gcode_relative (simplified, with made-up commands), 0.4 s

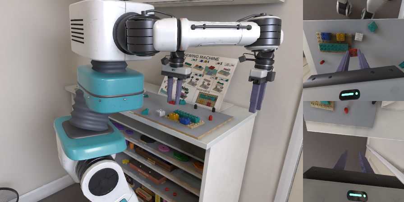R 586 -239 103, 0 0 -100, 97 24 0, 44. L 378 49 74, 0 1 -100, -41 91 1, 31. Base. Camera -243 -771 395, 50 81 -30, 86 -51 5

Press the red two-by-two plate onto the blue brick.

T2 G91 G1 X-18.3 Y-86.7 Z2.1 A-0.2 B0.1 C-7.5 S0.5
